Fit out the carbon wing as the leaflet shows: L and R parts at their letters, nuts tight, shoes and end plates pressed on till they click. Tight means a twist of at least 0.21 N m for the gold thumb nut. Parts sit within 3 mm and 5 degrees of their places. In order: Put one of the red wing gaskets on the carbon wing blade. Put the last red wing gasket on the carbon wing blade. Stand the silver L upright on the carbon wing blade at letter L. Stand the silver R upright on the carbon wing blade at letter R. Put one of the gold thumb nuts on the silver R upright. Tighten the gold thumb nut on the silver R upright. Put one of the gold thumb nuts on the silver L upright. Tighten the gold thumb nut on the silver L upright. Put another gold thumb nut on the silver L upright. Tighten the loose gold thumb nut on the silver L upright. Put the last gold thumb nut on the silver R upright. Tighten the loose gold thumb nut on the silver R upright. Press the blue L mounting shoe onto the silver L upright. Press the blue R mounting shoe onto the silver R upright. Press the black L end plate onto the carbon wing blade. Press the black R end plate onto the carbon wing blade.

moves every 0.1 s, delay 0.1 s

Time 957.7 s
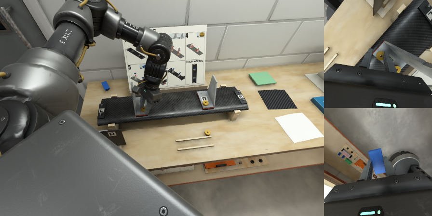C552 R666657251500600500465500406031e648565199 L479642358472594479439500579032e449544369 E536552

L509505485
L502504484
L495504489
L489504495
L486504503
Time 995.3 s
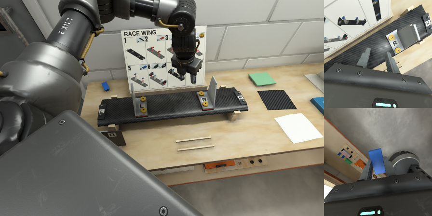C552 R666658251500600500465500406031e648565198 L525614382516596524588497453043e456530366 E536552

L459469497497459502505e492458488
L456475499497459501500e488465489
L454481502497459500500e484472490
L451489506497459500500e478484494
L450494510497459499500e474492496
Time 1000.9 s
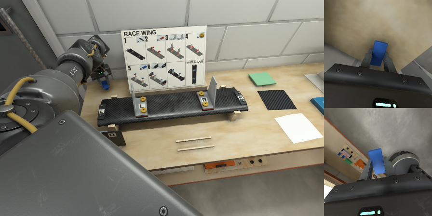C552 R666658251500600500465500406031e648565198 L412664424500600500413500450031e431574364 E536552

L500483498e493485502
hold
hold
hold
L500500500
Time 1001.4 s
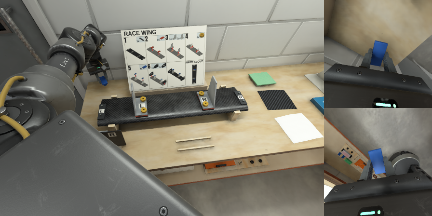C552 R666658251500600500465500406031e648565198 L412658424500600499413500450031e429570365 E536552

L502496496500505500500
L507490491500515500500
L513480484500526499500
L518472478500535499500
L521468474500540499500
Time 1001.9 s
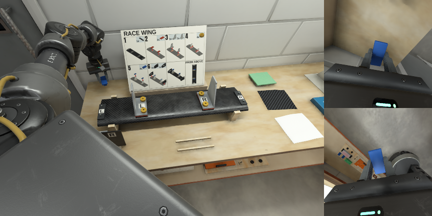C552 R666658251500600500465500406031e648565198 L416653419500600499404500473031e414559361 E536552

L522468473500542500500
L523469473500543500500
L522470474499542500500
L522470473499543500500
L522469473499542500500e489485492
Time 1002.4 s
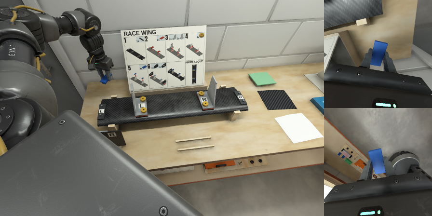C552 R666658251500600500465500406031e648565198 L427638407500600500410500544031e400549355 E536552

L522469473499542500500e491480493
L522469474499542500500e493479494
L522470473499543500500e495483495
L522469473499543500500e497484496
L522470473499542500500e500480497
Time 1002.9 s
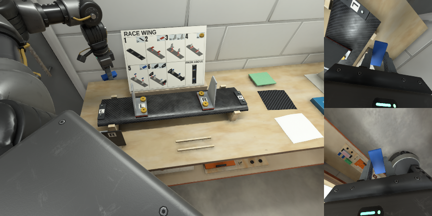C552 R666658251500600500465500406031e648565198 L437623394500600501463499593031e396541351 E536552

L522470474499542500500e504474498
L523473474499542500500e507474499
L526476475499542500500e509478501
L529483476499542500500e513482504
L532490479499542500500
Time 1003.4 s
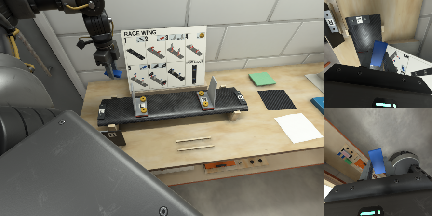C552 R666658251500600500465500406031e648565199 L449609381500600501534499594031e399530351 E536552

L536497481499542500500
L539502482499542500500
L541506483499542500500
L542508483500542499500e536490513
L537508485500537499500e534491511
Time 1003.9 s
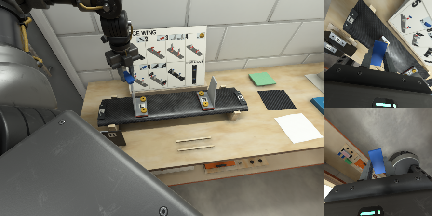C552 R666658251500600500465500406031e648565198 L468609372500600500588501547031e414524357 E536552

L529506488500529499500e526493508
L518503493500519499500
L508502497
hold
hold
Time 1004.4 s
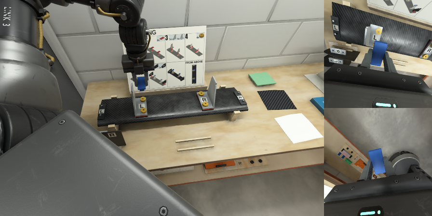C552 R666658251500600500465500406031e648565198 L478612368500600500599500513031e421522360 E536552

hold
hold
hold
hold
L490502504
L481505508
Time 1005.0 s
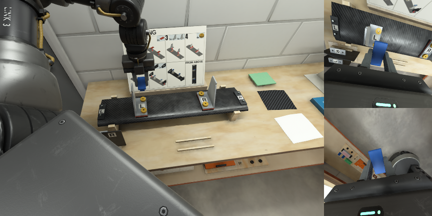C552 R666658251500600500465500406031e648565199 L477612368500600500599500513031e420523360 E536552

L472508511
L471509512500501501500
L478509509
L488509505
L496506501
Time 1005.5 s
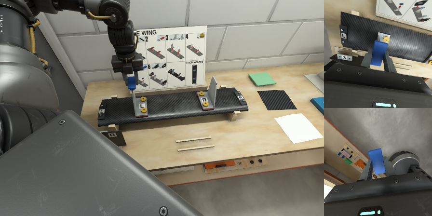C552 R666658251500600500465500406031e649565198 L467616373500600500599500512031e412528357 E536552

hold
hold
hold
hold
L500502500500499499500
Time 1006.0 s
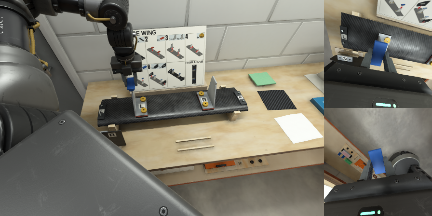C552 R666658251500600500465500406031e648565198 L466617373499600500599501512031e411528358 E536552

L500504500
L500505500
L500505500
L500505500
L500505500
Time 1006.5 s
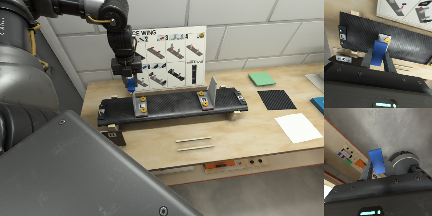C552 R666658251500600500465500406031e648565198 L466619373500600500599500513031e411530358 E536552

L500505500
L500504500
L500503500
hold
hold
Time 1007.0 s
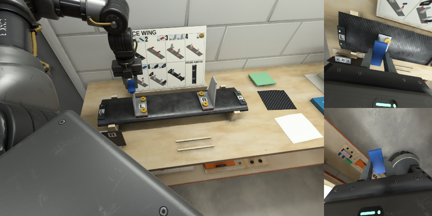C552 R666658251500600500465500406031e648565199 L466621373500600500599500513031e411530359 E536552

L500503500
L500504500
hold
L500503500
L499502500
L499500500
L500499500
Le500495499
L500498500
